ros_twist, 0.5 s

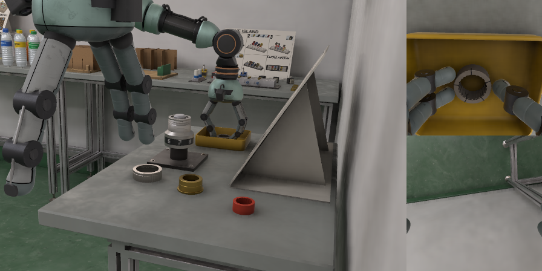R 545 -237 1064, 0 0 -100, 0 100 0, 126, tips 0 -75 146, 12 74 147, -12 74 147. L 395 511 877, 0 0 -100, -99 -11 0, 37, tips 0 27 145, 12 -27 146, -12 -27 146. Base. Camera 761 -515 1170, -37 89 -27, 92 39 4

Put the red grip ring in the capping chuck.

right_twist: {linear: {x: 0.000, y: 0.000, z: 0.000}, angular: {x: 0.00, y: 0.00, z: 0.00}}
right_gripper: {position: 0.126}
right_thumb: {thumb_x: 0.000, thumb_y: 0.000, thumb_z: 0.000}
right_index: {index_x: 0.000, index_y: 0.000, index_z: 0.000}
right_middle: {middle_x: 0.000, middle_y: 0.000, middle_z: 0.000}
left_twist: {linear: {x: 0.000, y: 0.000, z: 0.008}, angular: {x: 0.00, y: 0.00, z: 0.00}}
left_gripper: {position: 0.049}
left_thumb: {thumb_x: 0.000, thumb_y: 0.006, thumb_z: 0.000}
left_index: {index_x: 0.000, index_y: -0.005, index_z: 0.000}
left_middle: {middle_x: 0.000, middle_y: -0.004, middle_z: 0.000}
cmd_vel: {linear: {x: 0.000, y: 0.000}, angular: {z: 0.000}}
